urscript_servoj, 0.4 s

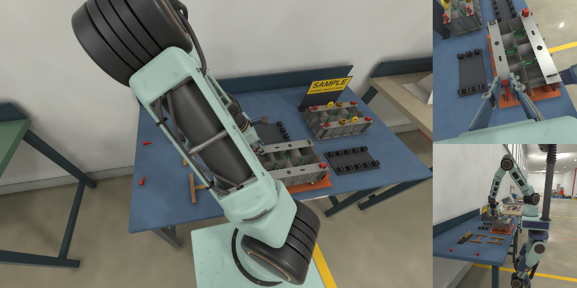R joints -46 40 -48 133 -16 23 110, 374 -139 126, -1 -57 -82, -100 1 0, 24. Torso joints 403. Base. Camera -8 121 730, 58 -12 -81, -20 -98 0
servoj([-0.8014, 0.6969, -0.8422, 2.3142, -0.2720, 0.3930, 1.9130])
rq_move(211)
set_torso([0.403])
set_base([0.000, 0.000, 0.0000])

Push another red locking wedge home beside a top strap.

servoj([-0.8208, 0.6332, -0.8670, 2.3155, -0.3168, 0.4455, 1.9231])
set_base([0.000, 0.000, -0.0002])
